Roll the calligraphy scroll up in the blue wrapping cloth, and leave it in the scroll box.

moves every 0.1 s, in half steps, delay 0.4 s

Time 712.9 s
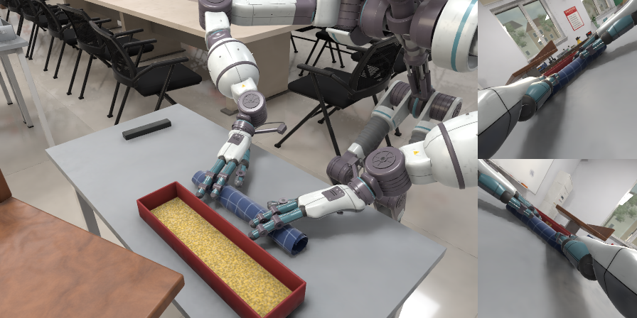C534 R493655445482592466457461419034t573628592i538676620m506690626e482567585 L532655400463592488587539529035t573372592i538323619m506311626e677565395

hold
hold
R500506500 L500506500i500503503
R500500500 L500502500i500504504
R500492500 L500496500i500502503
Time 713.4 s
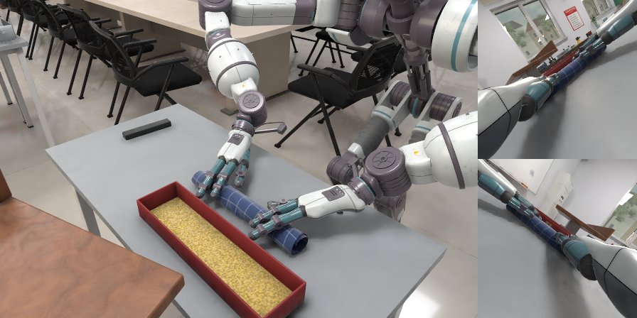C534 R493655445482592466457461419035t573628592i538677619m506690626e482567585 L532655400463592488587539529035t573372592i538322618m506311626e677565395

R503486500 L500486500i500503503
R504480501i500499502 L503478500
R504474501i500502498e502476501 L506472502i500500499
R504470501i500503496e502472501 L509470502i500497497
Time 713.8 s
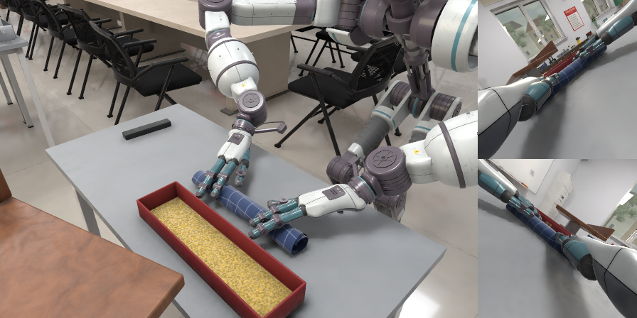C534 R493655445482592466457462418034t573628592i538675621m506690626e482566586 L532655400464592488588538529034t573372592i538324621m506311626e677563395

R508468499i500503496e502472501 L510464500i500497497
R507468498e503472500 L514464501
R505460494 L515458497
R504462491501502498500 L520462493
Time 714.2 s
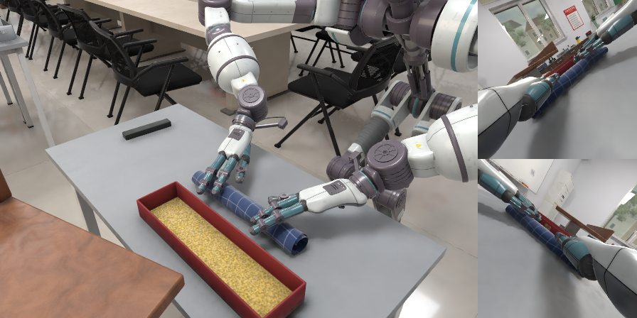C534 R494650445483593467457463418034t573628592i538674623m506690626e483561586 L533650400464593488588538529033t573372592i538325622m506311626e678559395

R504464485504504498500 L527466488
R503460477505508496500e508458466 L533466480
R505460471508512496500 L538468473
R505460464509514494500 L541470469
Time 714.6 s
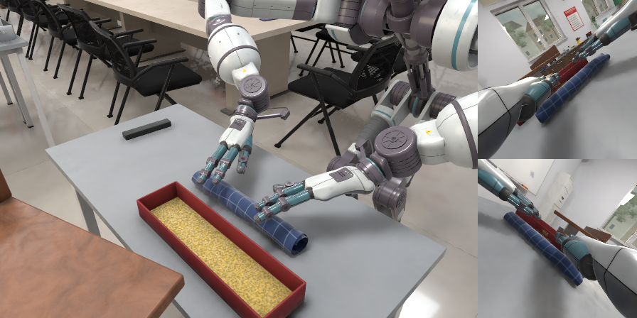C534 R495643445483593467457463418035t573628592i538677620m506690626e483557586 L536642400464593488588538529035t573372592i538323620m506311626e682554396

R506460459510516493500e521448436 L544470466
R507464458512516494500 L545474467
R510466454513516492500 L547474468
R510474457512516491500 L547474468
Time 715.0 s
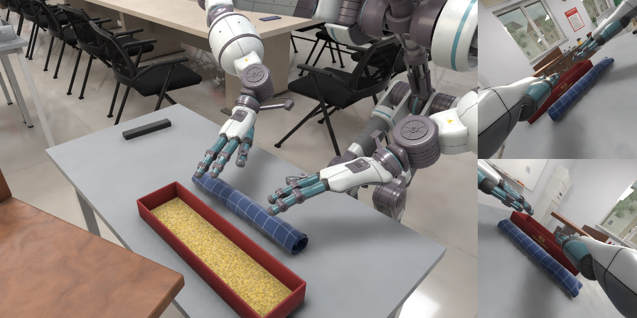C534 R496634440484595472450468420035t573628592i538677620m506690626e486546577 L544634395464593488588538529035t573372592i538323620m507311626e693548399

R507476460510514493500 L543472470e547484518
R507480460510510493500e525474444 L541476473e541484519
R507480458510510493500 L539478475
R509480459509510492500 L535478477
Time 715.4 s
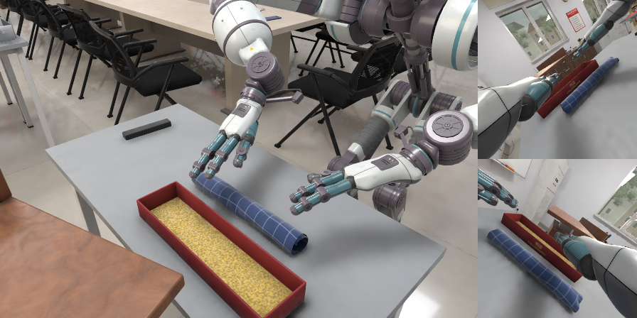C534 R498628432486597481440477423035t573628592i538677620m506690626e490539566 L553629389464593488588538529035t573372592i538323620m507311626e701545401

R509484462509510492500 L533482477
R509490464509508492500 L530484477
R507492468508506493500e520496457 L530486477
R505492471506506492500e518496463 L526488482
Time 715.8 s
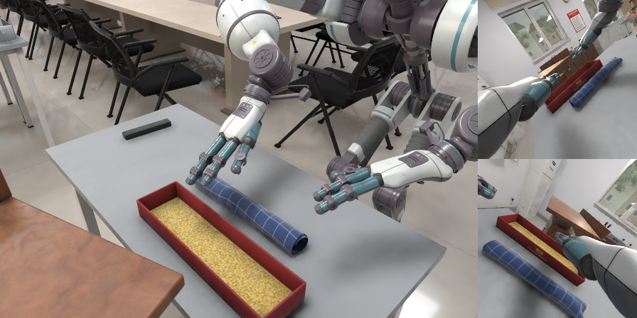C534 R499623423491599490432487428035t573628592i538677620m506690626e495534554 L562624383464592488588538529035t573372592i538323620m507311626e711541405

R507494475505506494500 L521490486
R504500485 L512496491
hold
hold
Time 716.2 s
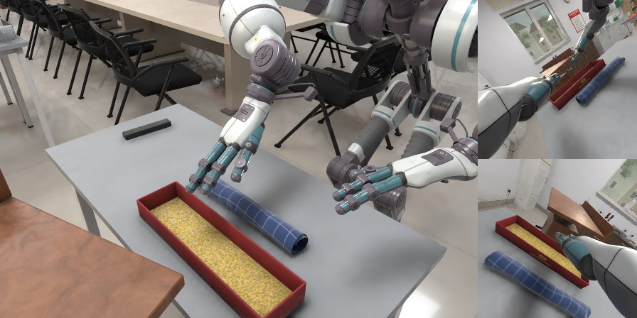C534 R502620415498600498427497432035t573628592i538677620m506690626e500533543 L570620377464592488588538529035t573372592i538323620m506311626e716534409

hold
hold
hold
Rt503498501i499498502
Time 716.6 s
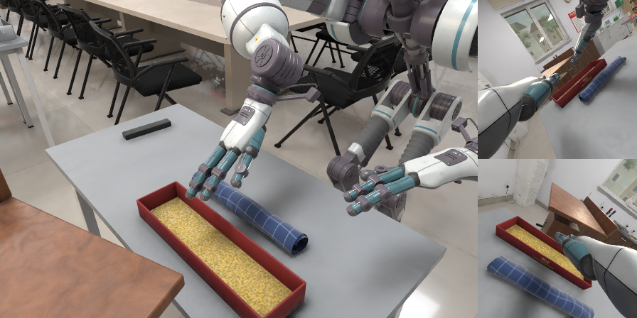C534 R503620413500600500425500434035t573628592i538677620m506690626e502534541 L572619376464593488588538529035t573372592i538323620m506311626e717532410

Rt520480512i497489513m500492508
Rt526446534i495474523m500473520
Rt503413552i494463527m500460522
Rt452395549i495466520m500456518
Rt426411526
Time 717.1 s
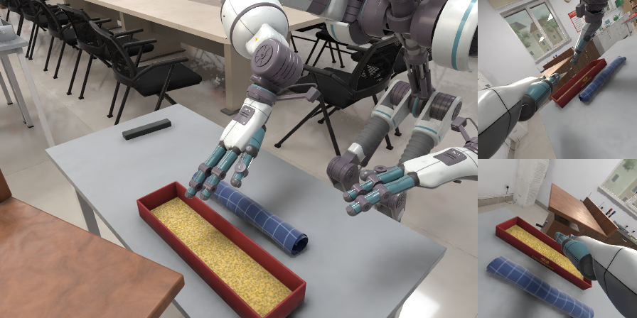C534 R503620413500600500425500433035t574627592i538676620m506690626e502534541 L572619376464593488588538529035t573372592i538323620m506311626e717532410

Rt443450506i499492503m500483504
Rt473477496
Rt490492497
R500502500t496503500i500494501m500496500
